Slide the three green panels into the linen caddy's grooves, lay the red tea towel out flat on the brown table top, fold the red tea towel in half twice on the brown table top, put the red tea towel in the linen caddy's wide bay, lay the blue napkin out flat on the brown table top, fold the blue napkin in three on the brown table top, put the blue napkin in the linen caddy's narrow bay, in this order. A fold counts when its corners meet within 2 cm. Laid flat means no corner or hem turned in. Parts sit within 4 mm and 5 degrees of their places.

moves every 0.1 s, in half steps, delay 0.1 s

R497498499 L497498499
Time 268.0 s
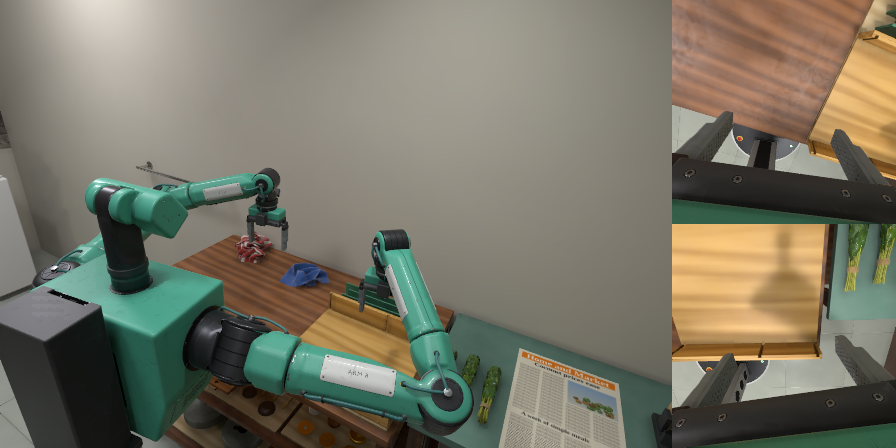C524 R543659466500600500593500464110e559643384 L455645536500600500593500464110e366617547

R498498501500502500500
R499500507500506500494
R500504521500512500500e506508527
R504508535500520500493e507508537
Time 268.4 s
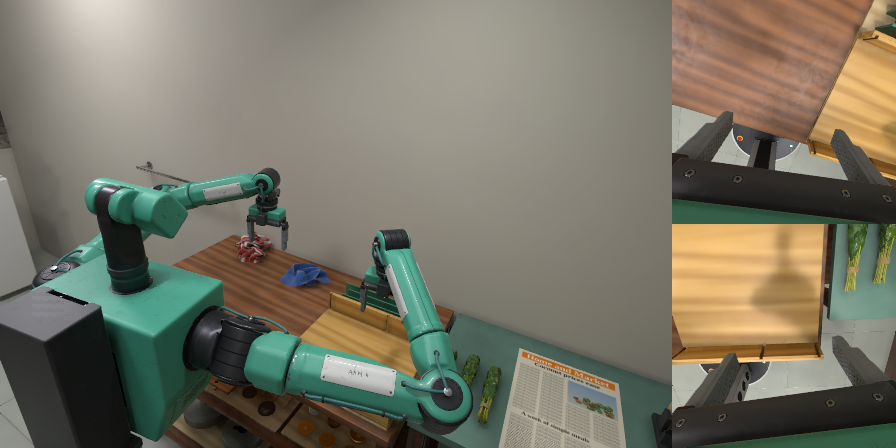C524 R543659468500600500592500461104e559644385 L455645536500600500593500464110e366617547

R509510548502526499500e507512549
R508514555500532500494e507516558
R509516557500534500500
R510514559501534497494e504514560
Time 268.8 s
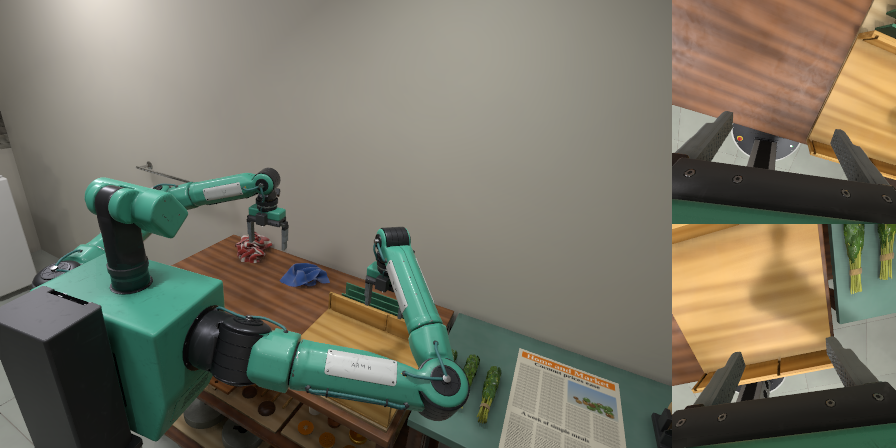C524 R545662478499600500582500443091e561646394 L455646536500600500593500464110e366617547

R508514560502534499500e503500554
R507514558502534499493e503490549
R509514557500534500500e502486547
R510512559502534499494e501482546
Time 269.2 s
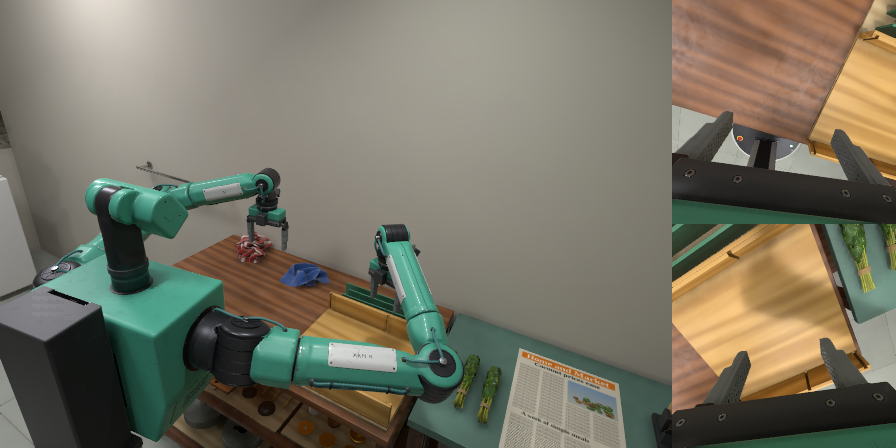C524 R548666491500600500565500424078e561646405 L455646536500600500593500464110e366617547

R510514559502534499500
R510516559502534499493e498490549 L496500498
R511516560500534500500
R510512559502534499494e494494554
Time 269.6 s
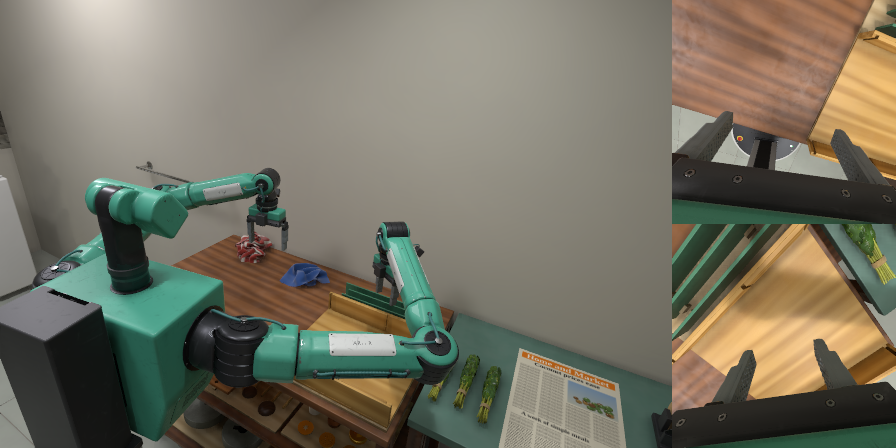C524 R551669504500600500544500410065e561644415 L455646536500600500593500464110e366617547

R508514560502534499500
R510514559502534499494
R510516559500534500500
R510516559502536499493
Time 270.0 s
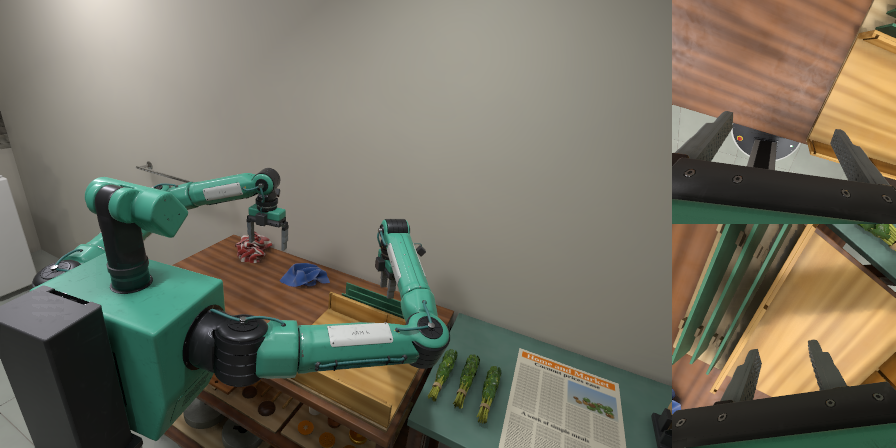C524 R553673517499600500519500402053e559643426 L455645536500600500593500464110e366617547

R509514557502534499500
R509514557501534497494
R510514559499534498500
R511514560502534499493
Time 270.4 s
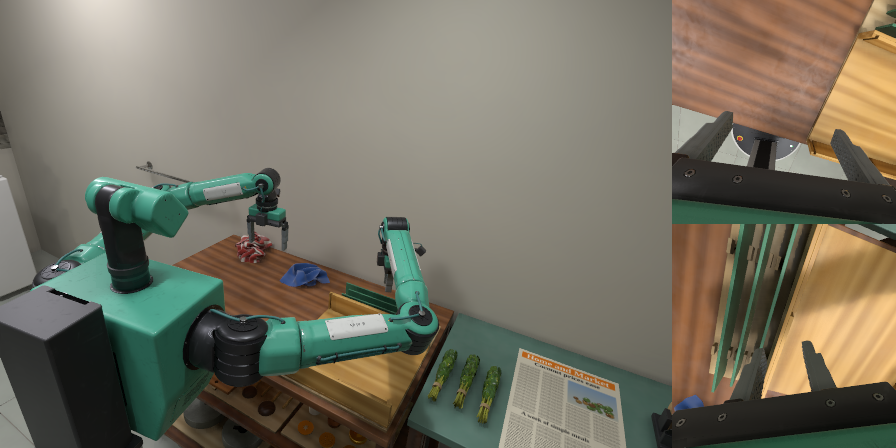C524 R556677530500600500493500400040e556645438 L455645536500600500593500464110e366617547

R510514559502534499500
R509514557502534499494
R509514557502534499500
R510516554501534497497
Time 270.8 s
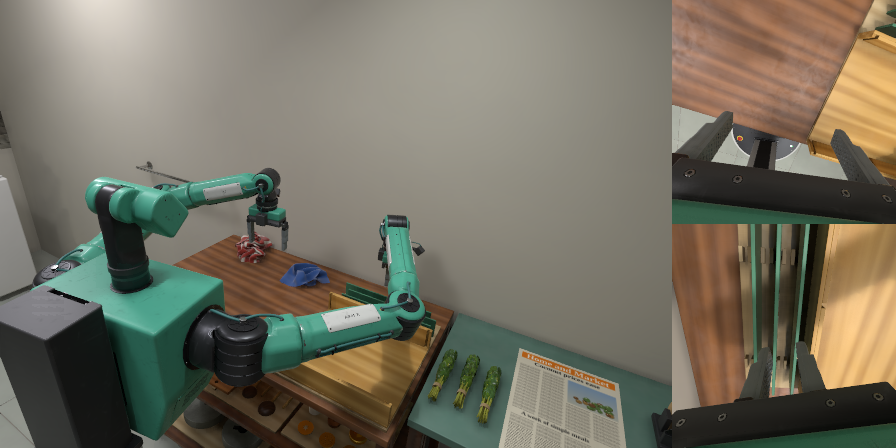C524 R559680543499600500469500405027e551645450 L455645536500600500593500464110e366617547

R507528549501530497500
R506546538502522499500
R502560524502512499500
R500564509
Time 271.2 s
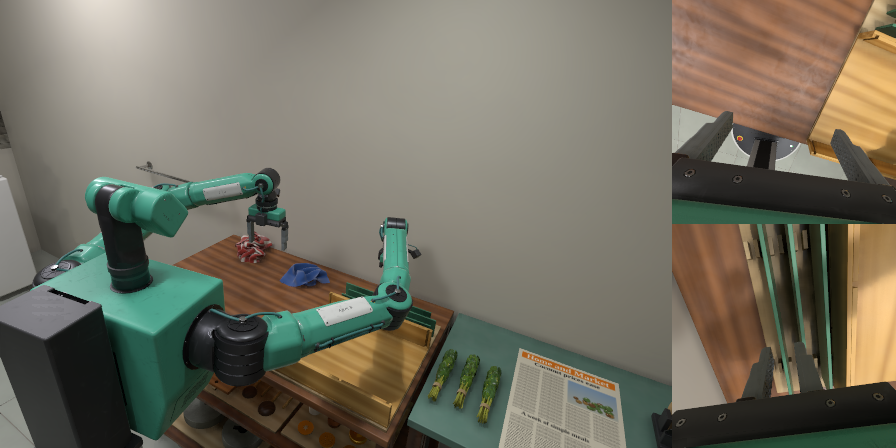C524 R561689553500600500450500413024e545646461 L455645536500600500593500464110e366617547

R498552501
R499536498
R497518499500500500500
hold
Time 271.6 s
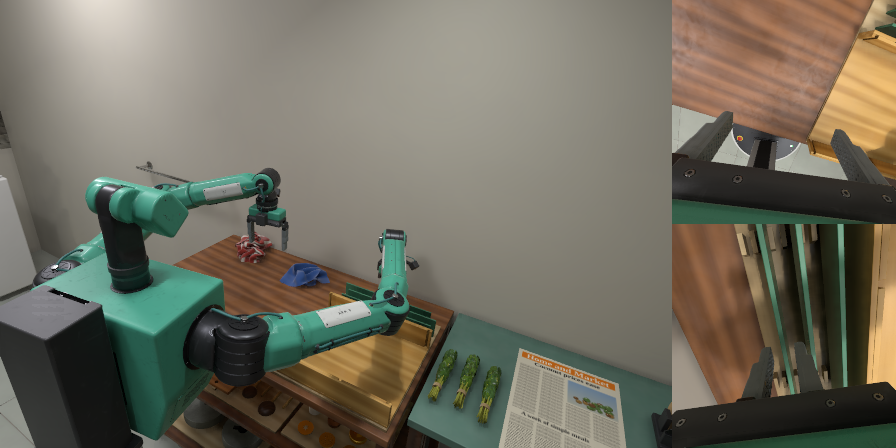C524 R561699553500600500450500413024e544651462 L455645536500600500593500464110e366617547

hold
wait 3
R496496498
R495494496
R495494496
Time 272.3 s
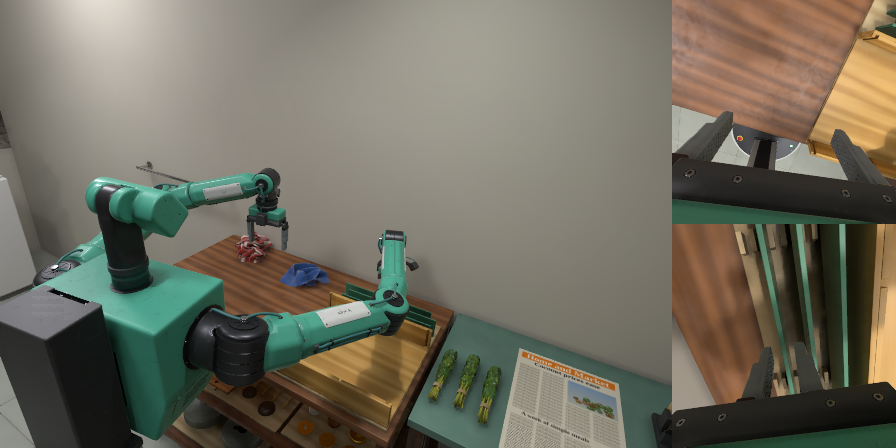C524 R561699554500600500450500413024e543651462 L455645536500600500593500464110e366617547

hold
hold
R497502499
R497506499
R498516501
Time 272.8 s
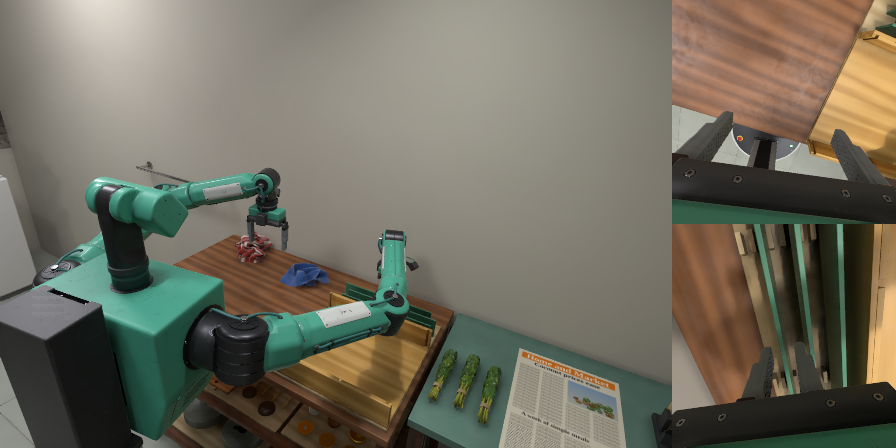C524 R561699553500600500450500413024e544651461 L455645536500600500593500464110e366617547

R498524501
R498534501
R497536499
R497534499
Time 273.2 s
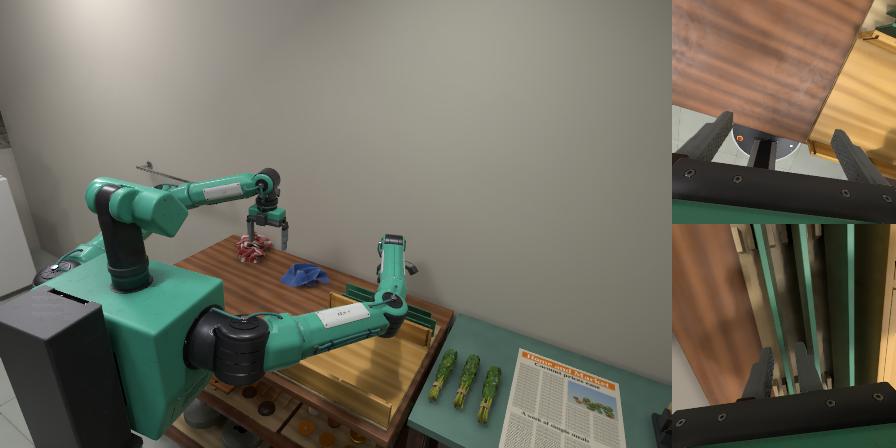C524 R561705554500600500450500413024e543654462 L455645536500600500593500464110e366617547

R497528499
R496520500
R496512498
hold
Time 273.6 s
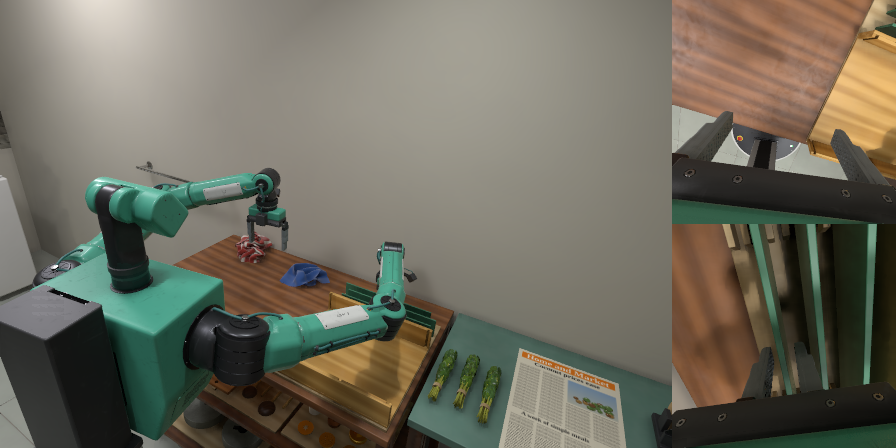C524 R561712554500600500450500413024e542656462 L455645536500600500593500464110e366617547

hold
R497496499
hold
R497496499500500500476
hold
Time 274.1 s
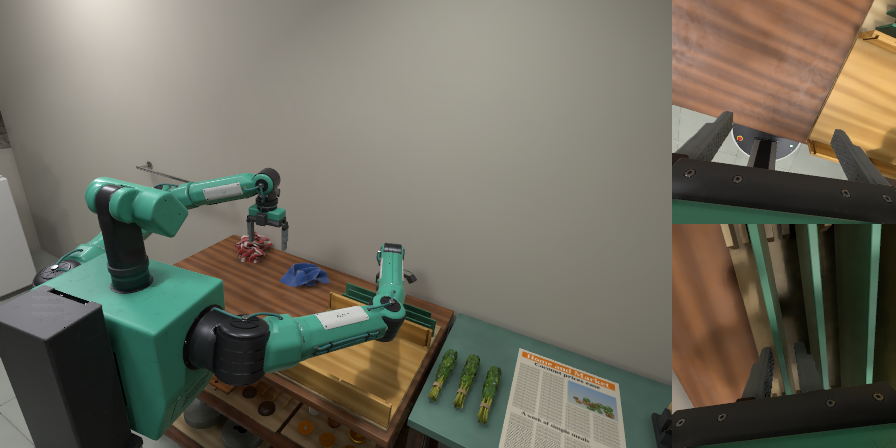C524 R561712554500600500450500413024e542657462 L455645536500600500593500464110e366617547

hold
hold
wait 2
R496488498
R496476498
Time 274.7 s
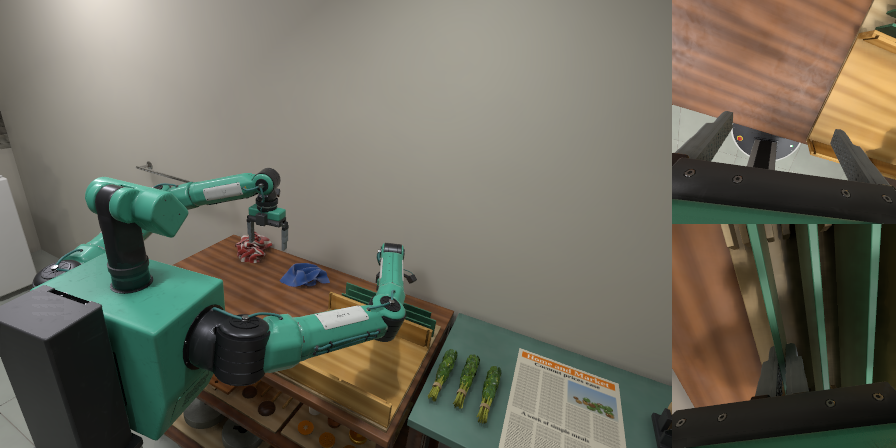C524 R561712554500600500450500413006e542657462 L455645536500600500593500464110e366617547

R497452499
R497432499
R496416498
R495410496
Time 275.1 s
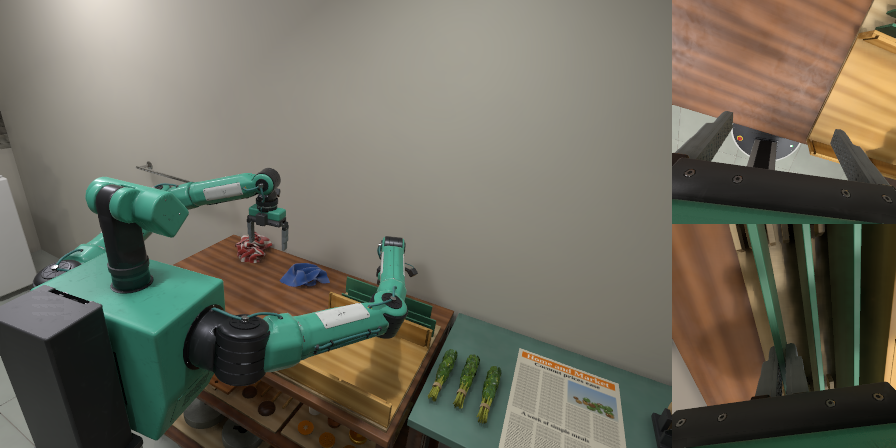C524 R561704554500600500450500413006e543653462 L455645536500600500593500464110e366617547

R498420485500494500500
R499440470500486500500
R503466452500476500500
R503484441500468500500
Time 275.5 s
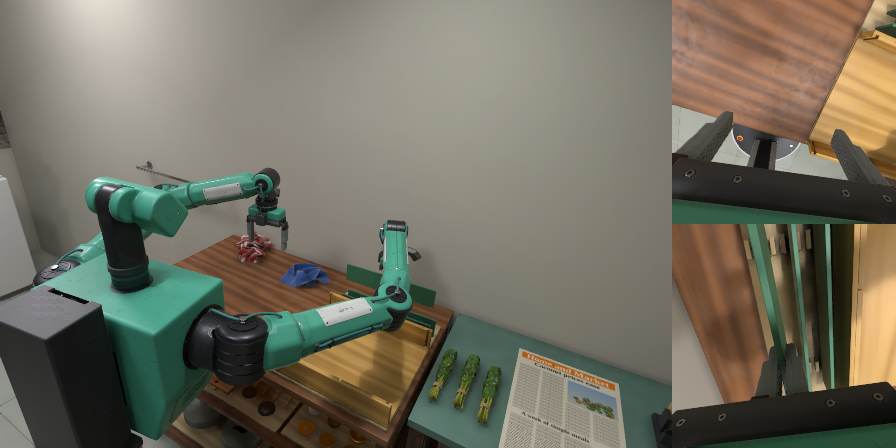C524 R561688551500600500454500411006e546647459 L455645536500600500593500464110e366617547

R504496434500466500500
R501498433500466500500
R501498433498466501500
R502498435498464501500
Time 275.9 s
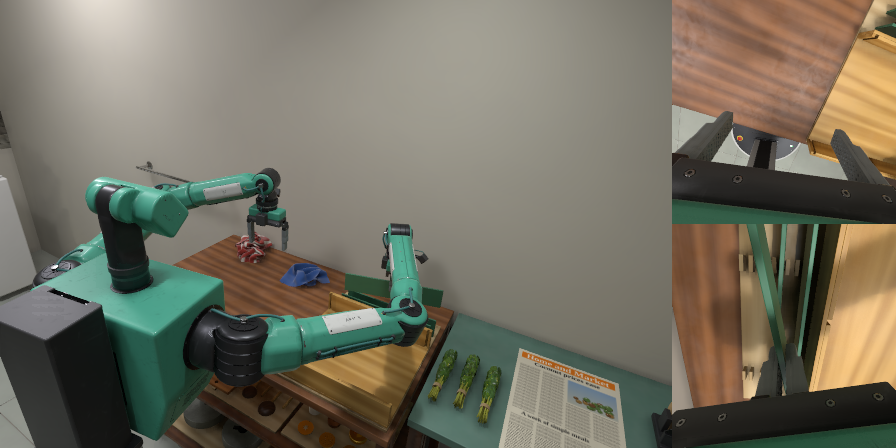C524 R562687538500600501477501403006e553647446 L455645536500600500593500464110e366617547

R504498434498464501500
R503498432500466500500
R503498432500466500500
R502498435500466500500
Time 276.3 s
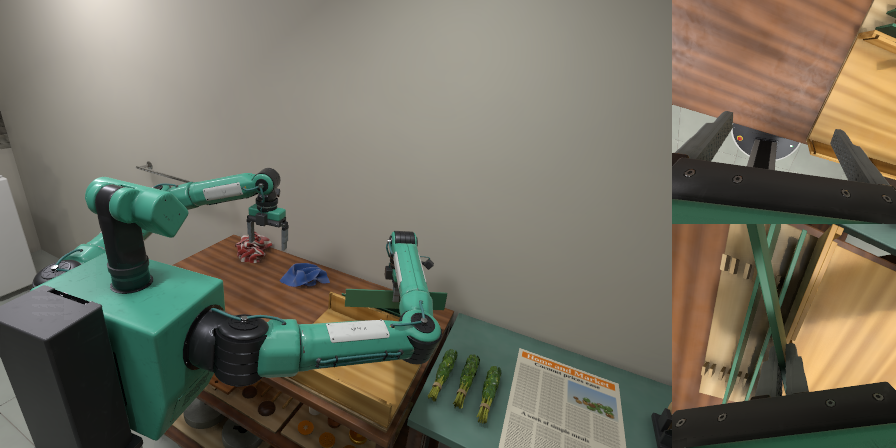C524 R563687524500600500503500400006e558647432 L455645536500600500593500464110e366617547

R502496435498466501500
R502496435498466501500
R502496435500466500500
R502498435500466500500
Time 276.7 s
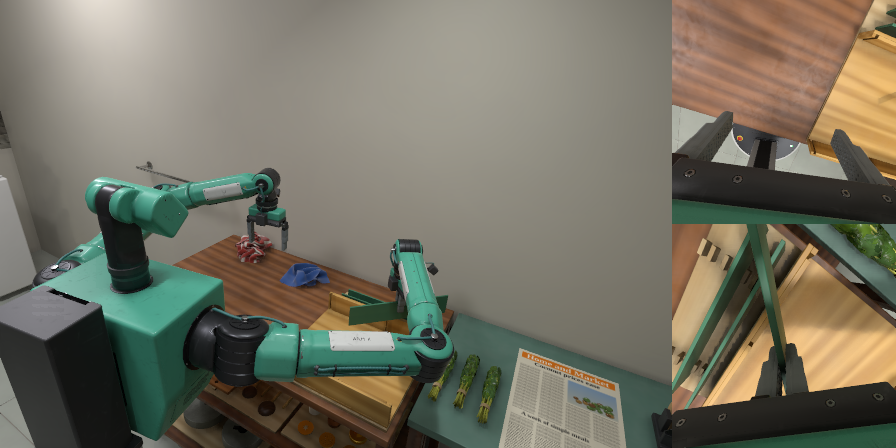C524 R564687510500600500529500404006e560647418 L455645536500600500593500464110e366617547

R504496434500466500500
R504496434500466500500
R501496433500466500500
R501498433498466501500
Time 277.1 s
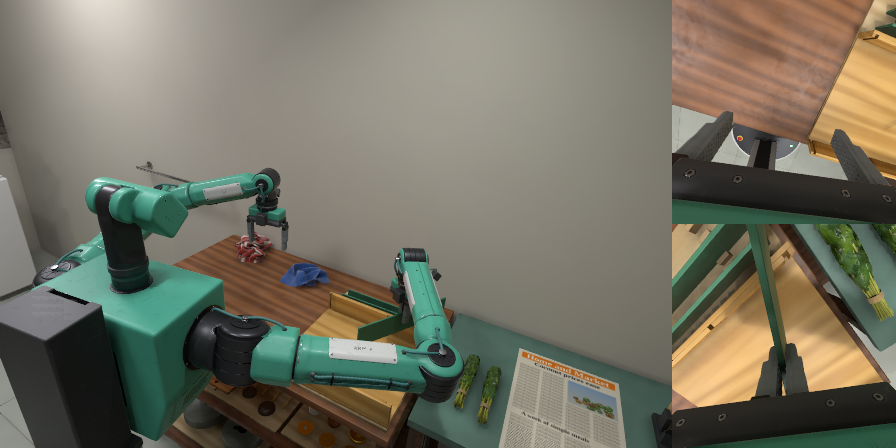C524 R566687496500600501552501415006e561645403 L455645536500600500593500464110e366617547

R502496435498466501500
R504496434500466500500
R504496434500464500500
R502498435500466500500
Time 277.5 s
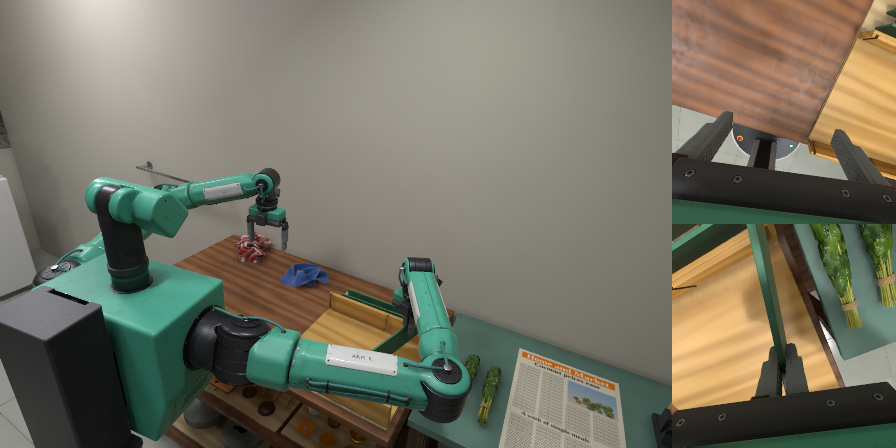C524 R567687482500600500572500431006e560642389 L455645536500600500593500464110e366617547

R502506446500472500500
R500514459500480500500
R499518478500488500500
R498518492
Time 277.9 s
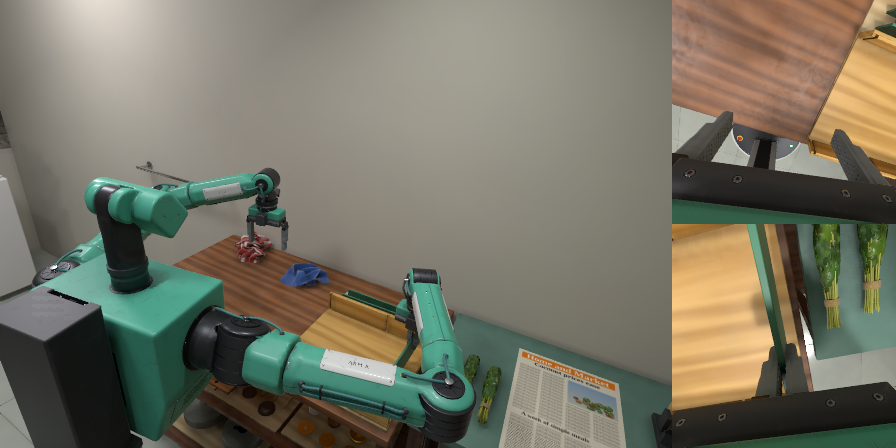C524 R568689471500600501585501448006e558638378 L455645536500600500593500464110e366617547

R497512499
hold
hold
hold
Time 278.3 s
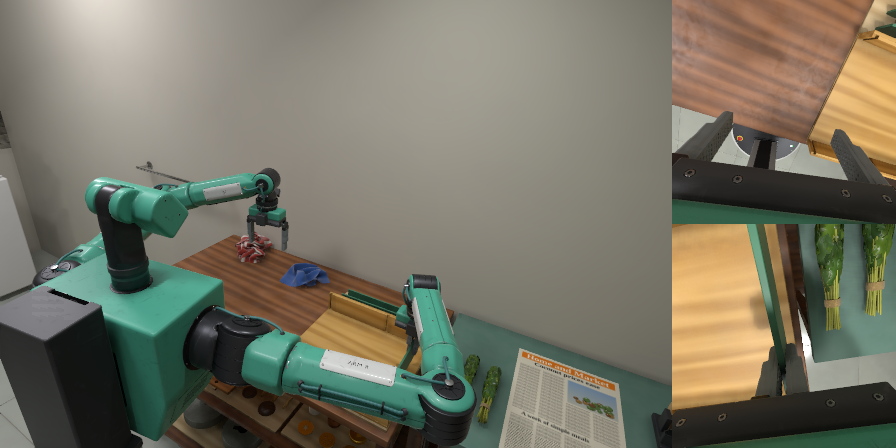C524 R568692470500600500586501450006e557638377 L455645536500600500593500464110e366617547

hold
hold
R499498498
R500498496
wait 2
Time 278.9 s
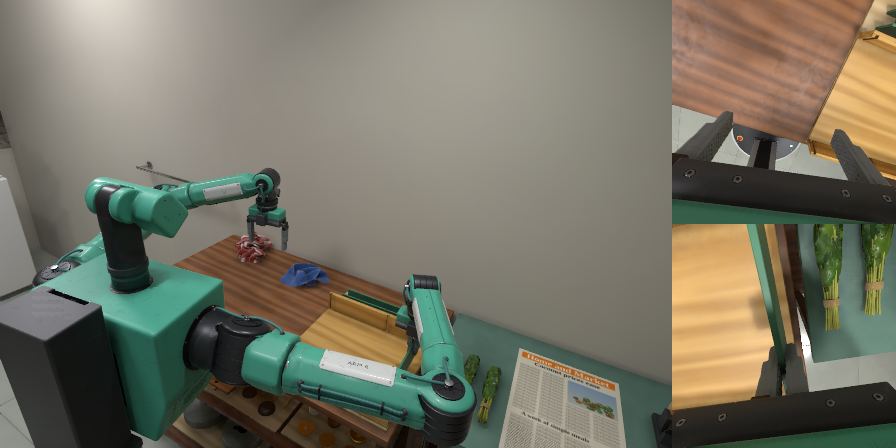C524 R568692469500600501586501450006e557638376 L455645536500600500593500464110e366617547

hold
R497498499
R497500499
R497502499
R497504499
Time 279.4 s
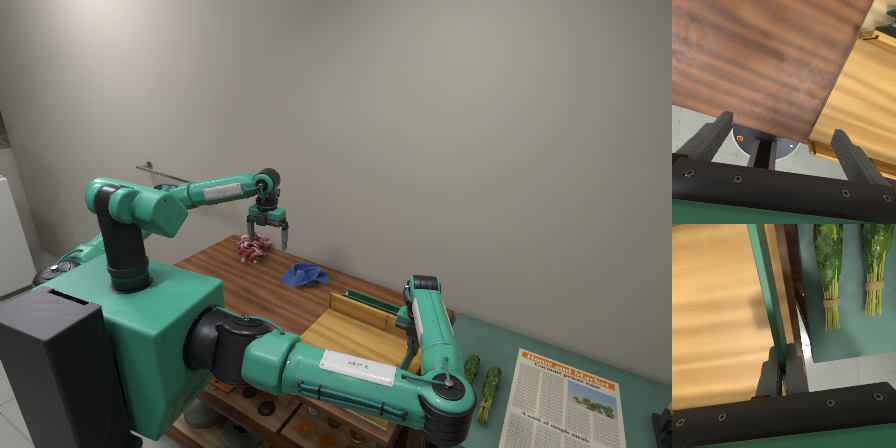C524 R568692469500600501586501450006e557638376 L455645536500600500593500464110e366617547

R496508498
R496508498
R499508498
R499506498
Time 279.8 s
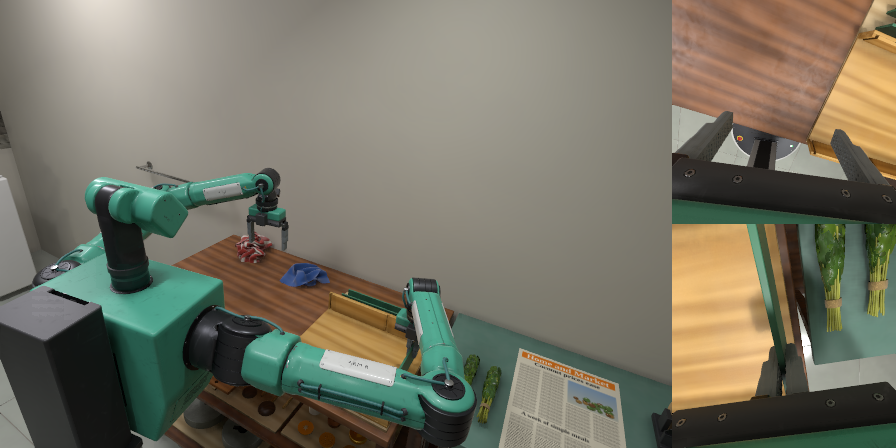C524 R568695469500600500586501450006e557638376 L455645536500600500593500464110e366617547

R497504499
R497500499
hold
hold
R497500499
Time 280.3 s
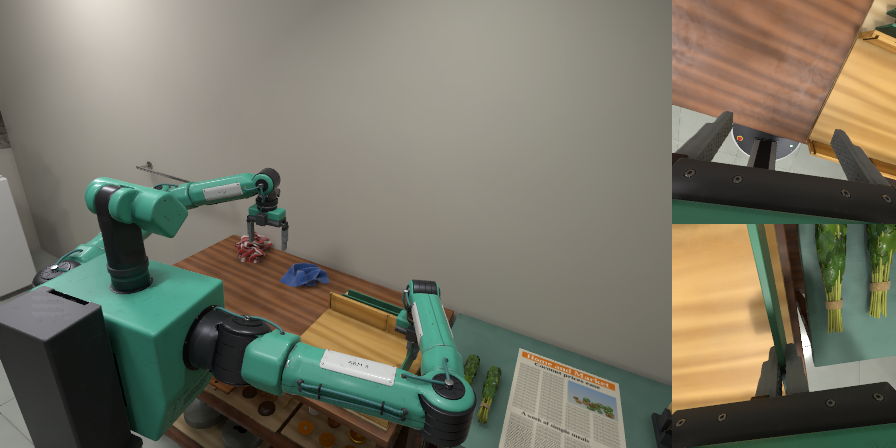C524 R568696469500600501586501450006e557638376 L455645536500600500593500464110e366617547

R497504499
R497510499
R497516499
R497522499
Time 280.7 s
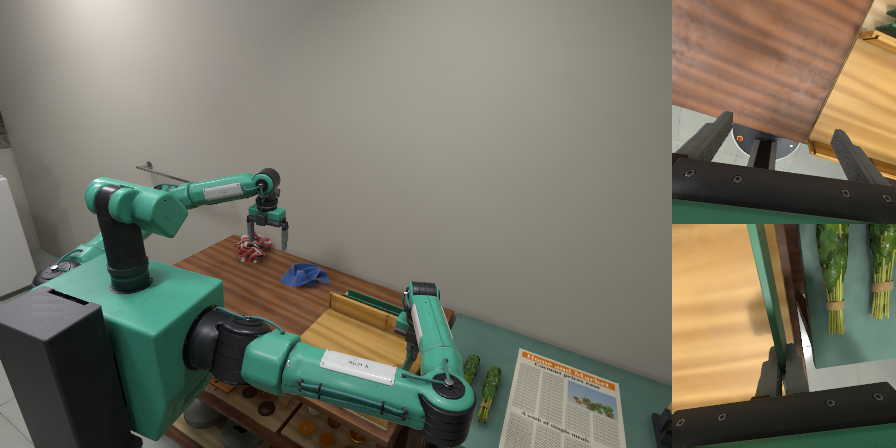C524 R568698469500600500586501450006e557638376 L455645536500600500593500464110e366617547

R496526498
R496528498
R497526499
R497522499
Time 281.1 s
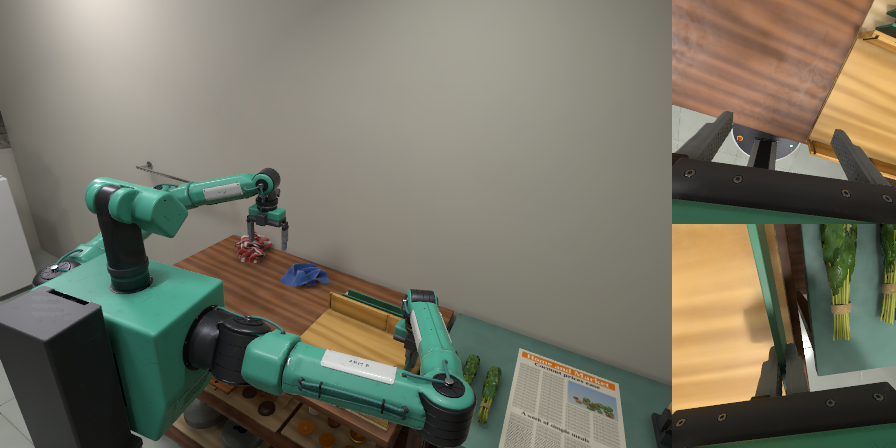C524 R568704469500600500586501450006e557639377 L455645536500600500593500464110e366617547

R497520499
R497514499
R497506499
R497502499
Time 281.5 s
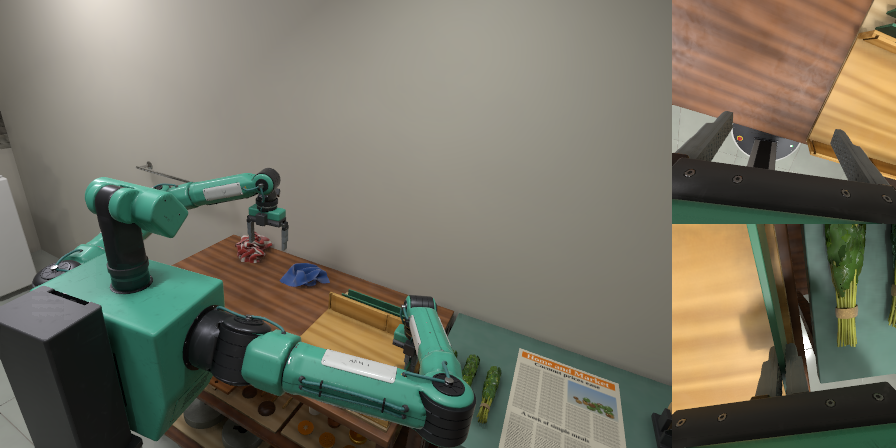C524 R568708469500600500586501450006e557639377 L455645536500600500593500464110e366617547

R499502498
R499502498
R497502499
R497504499
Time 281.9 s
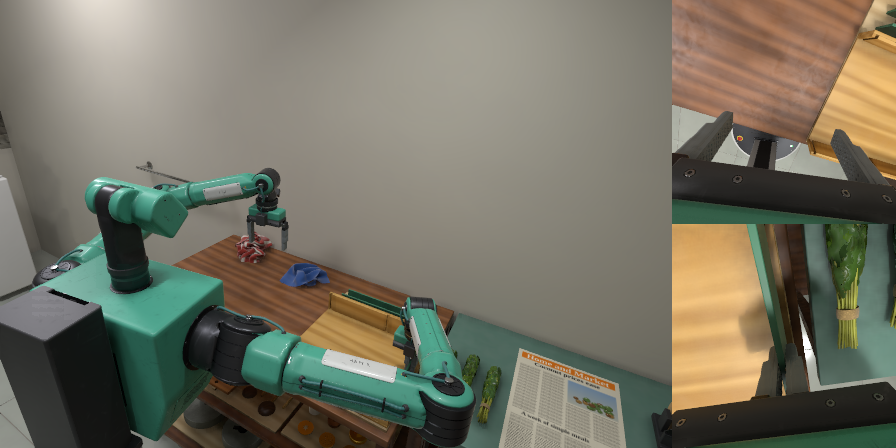C524 R568710469500600501586501450006e557640377 L455645536500600500593500464110e366617547

R497504499
hold
R499500498
hold
hold
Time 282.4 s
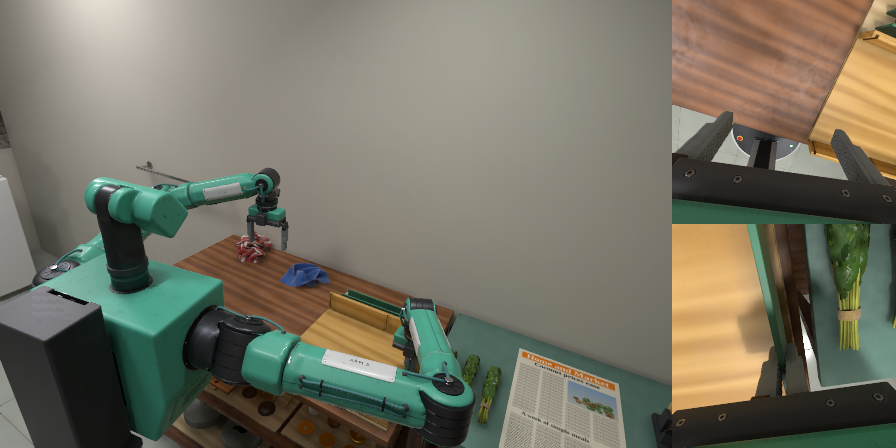C524 R568710469499600500586501450006e558640378 L455645536500600500593500464110e366617547

R497500499
hold
R497496499
R497494499
R497492499
R497490499
hold
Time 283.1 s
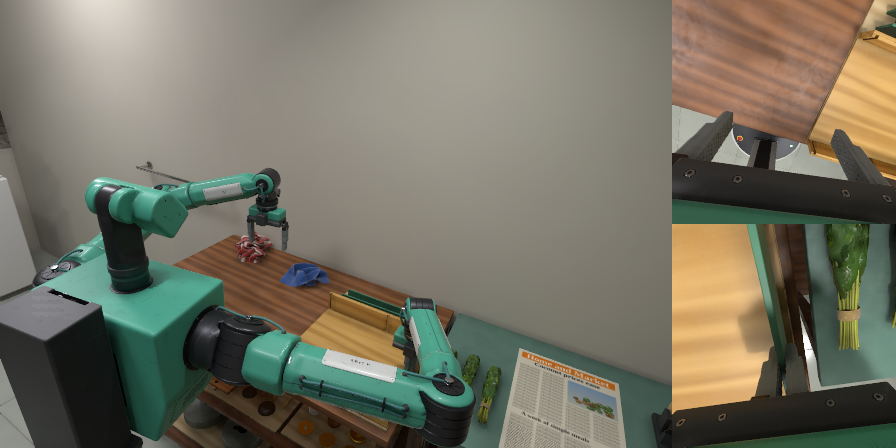C524 R568710470500600501586501450006e557640378 L455645536500600500593500464110e366617547

hold
R499496498
hold
hold
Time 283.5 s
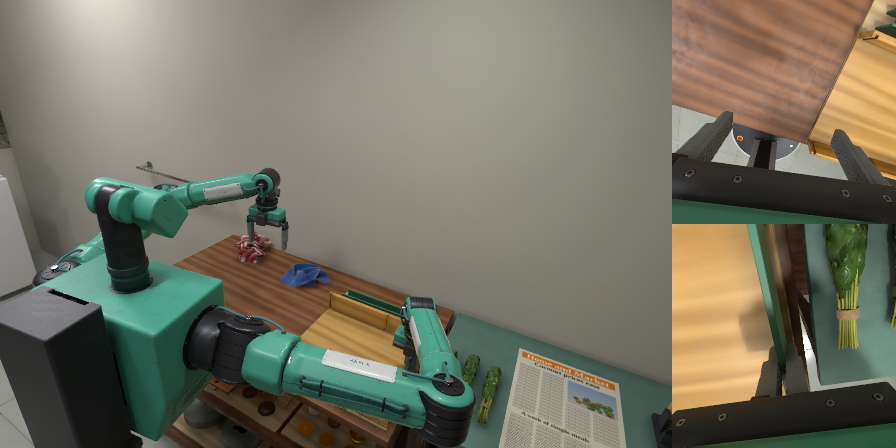C524 R568709469500600500586501450006e557640377 L455645536500600500593500464110e366617547

hold
R497492499
R497490499
R496486498
R496482498
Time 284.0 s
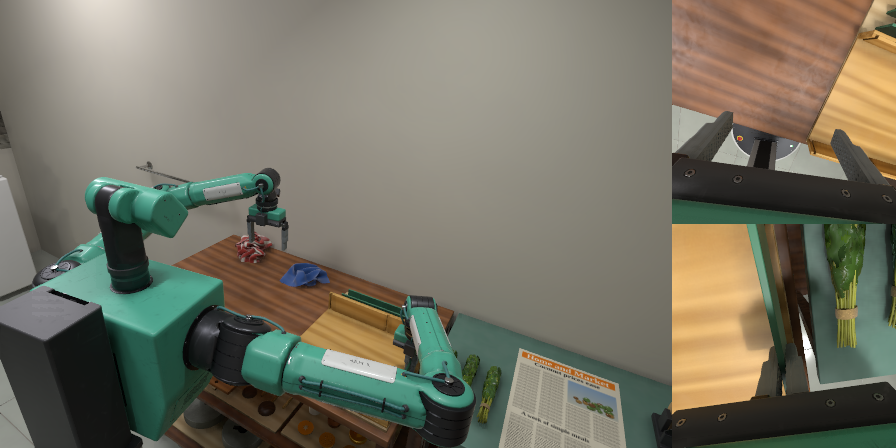C524 R568708469500600500586501450006e557639377 L455645536500600500593500464110e366617547

R497482499
R497488499
hold
R497500499
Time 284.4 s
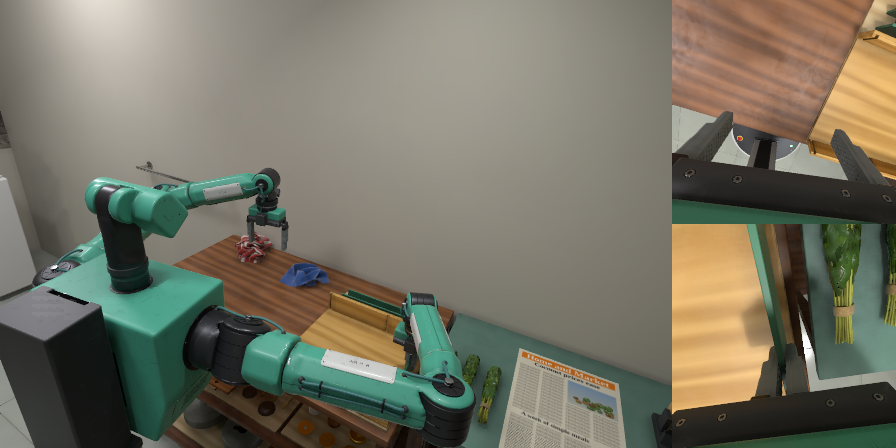C524 R568706469500600500586501450006e557639377 L455645536500600500593500464110e366617547

R497506499
R497510499
R497510499
R497510499
